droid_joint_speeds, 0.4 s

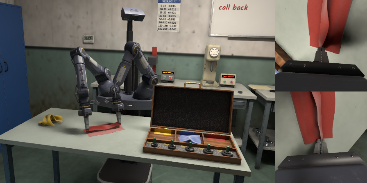R joints 4 52 7 93 -32 25 -107, 560 -135 41, 23 21 -95, 71 64 31, 2. L joints -42 56 -12 112 -54 30 35, 406 38 42, 23 21 -95, -71 -63 -31, 2. Torso joints 596. Base. Camera 1863 431 636, -95 -18 -24, -19 98 3

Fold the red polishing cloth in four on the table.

[-0.04, 0.07, -0.05, -0.06, -0.02, 0.03, 0.03, 1.00, 0.08, 0.05, 0.02, -0.02, 0.00, -0.07, -0.04, 1.00, 0.000, 0.000, 0.000, 0.000]
